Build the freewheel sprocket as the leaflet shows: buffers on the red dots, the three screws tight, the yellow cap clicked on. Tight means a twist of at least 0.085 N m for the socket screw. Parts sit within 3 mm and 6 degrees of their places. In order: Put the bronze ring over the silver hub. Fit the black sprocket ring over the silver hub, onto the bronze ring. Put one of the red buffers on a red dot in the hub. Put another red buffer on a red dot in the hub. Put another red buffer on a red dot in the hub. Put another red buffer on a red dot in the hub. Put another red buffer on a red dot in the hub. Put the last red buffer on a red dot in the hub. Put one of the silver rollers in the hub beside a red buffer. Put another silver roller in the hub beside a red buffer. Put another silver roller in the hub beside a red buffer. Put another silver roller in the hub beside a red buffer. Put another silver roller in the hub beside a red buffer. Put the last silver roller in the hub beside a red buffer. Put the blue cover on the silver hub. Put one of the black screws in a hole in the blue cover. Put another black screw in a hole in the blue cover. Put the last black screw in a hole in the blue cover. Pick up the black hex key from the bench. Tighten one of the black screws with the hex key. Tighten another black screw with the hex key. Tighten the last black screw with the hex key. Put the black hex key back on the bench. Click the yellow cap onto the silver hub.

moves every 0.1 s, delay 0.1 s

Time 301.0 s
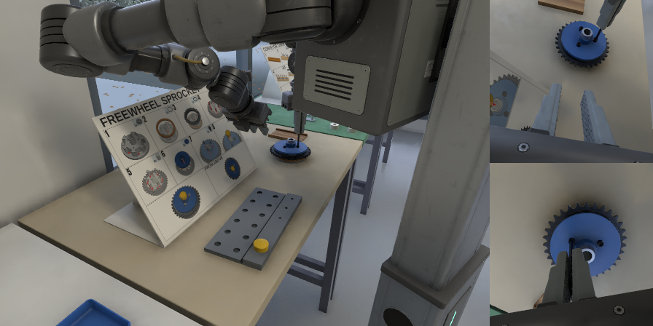C527 R543596495501600501410501455004e575495536 L512583464536571561586500449024e427517400

R500500500500433500500e498495499
R500500500500433500500
R500500500500433500500
R500500500500433500500
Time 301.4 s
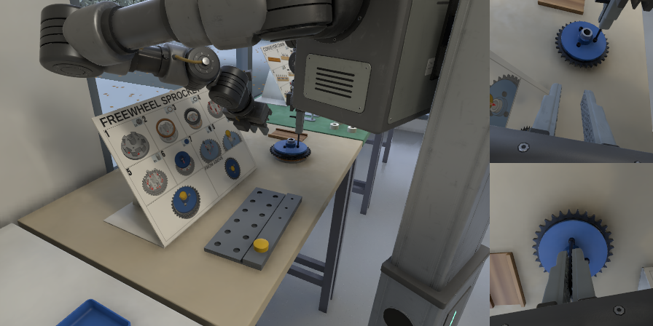C527 R543596495500600501477501403004e574493535 L512583464536571561586500449024e427517399

R500500500500433500500e499494499
R500500500500433500500
R500500500500432500500
R500499499500433500500e497494498
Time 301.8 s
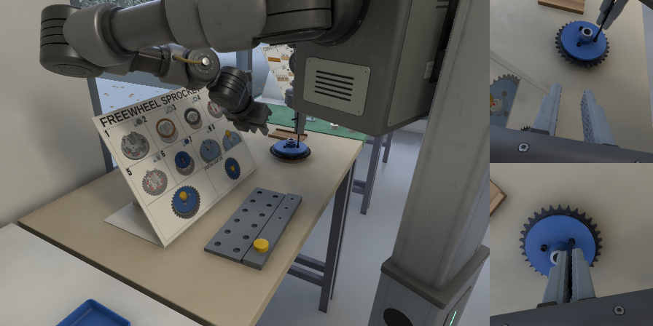C527 R543596495499600501551501414004e574491535 L512583464536571561586500449024e427517400

R500500499500433500500
R500500500500433500500
R500500500500437500500
R500499501500457500500
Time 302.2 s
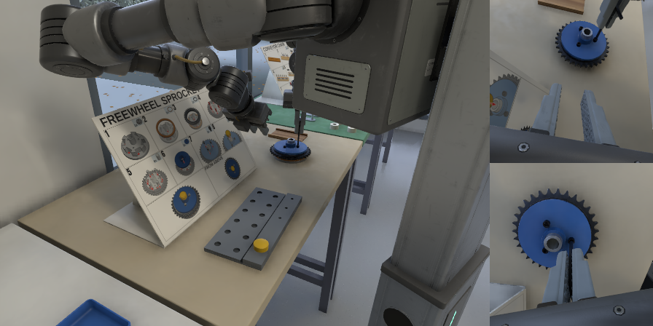C527 R543596495499600500599501485004e573490534 L512583464536571561586500449024e427517399

hold
R501500500
hold
hold
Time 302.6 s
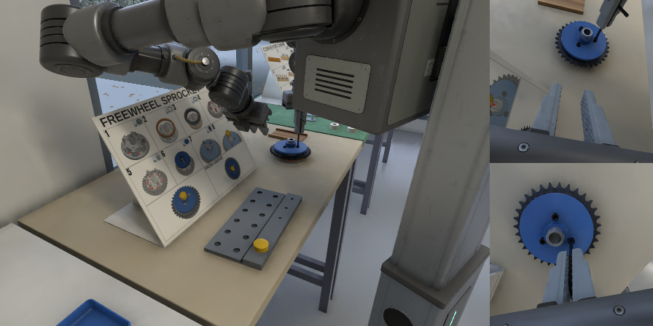C527 R543596495499600500597501523004e573489534 L512583464536571561586500449024e427517399

R500501500
R500503500
R500504500500502500500e498501499
R500504500500509500500e498501499
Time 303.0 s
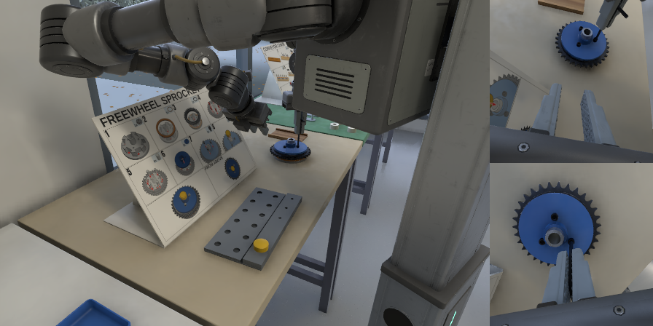C527 R543596495499600500597501522004e573490534 L512583464536571561586500449024e427517399

R500503500500529500500e498503499
R500502500500551500500
R500501500500564500500
R500501500500568500500
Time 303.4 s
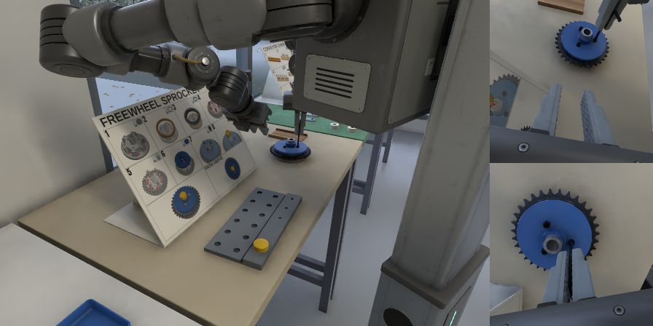C527 R543597495499600500598501478004e573491534 L512583464536571561586500449024e427517399

R500501500500568500500e503505502
R500501500500568500500
R500501500500568500500
R500501500500568500500e501505501
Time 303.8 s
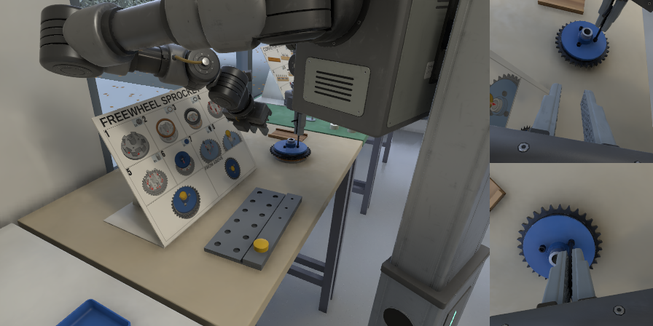C527 R543597495500600500544500410004e574493535 L511583464536571561586500449024e427517400

R501501500500568500500
R501501500500568500500
R500501500500568500500e502506501 Le499501500
R500501500500568500500
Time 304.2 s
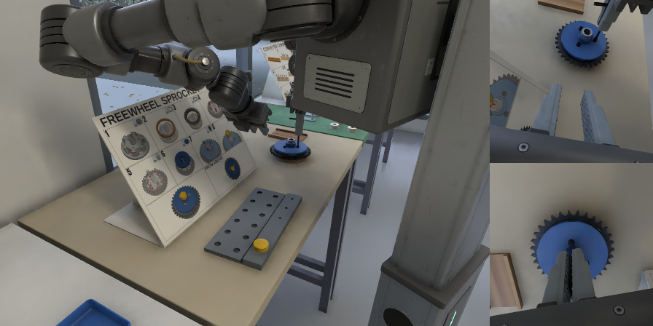C527 R543597495500600500468500405004e575495536 L512583464536571561586500449024e427517399

R500501500500568500500
R500501500500568500500
R500501500500568500500e500505500
R500501500500568500500
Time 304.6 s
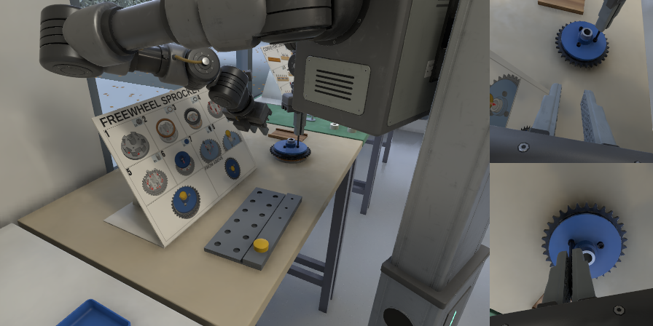C527 R543597495500600500403500476004e576497536 L512583464536571561586500449024e427517399

R500501500500568499500
R500501500500568499500e501506501
R501501500500568500500
R501501500500568500500
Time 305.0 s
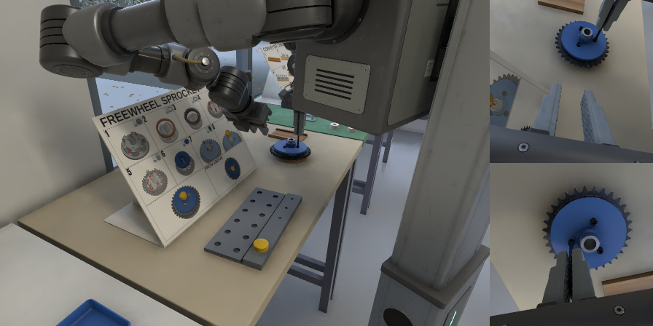C527 R543597495501600500421501561004e576499536 L511583464536571561586500449024e427517399

R501501500500568500500e503506501
R501501500500568500500
R501501500500568500500
R500501500500564500500e501505500
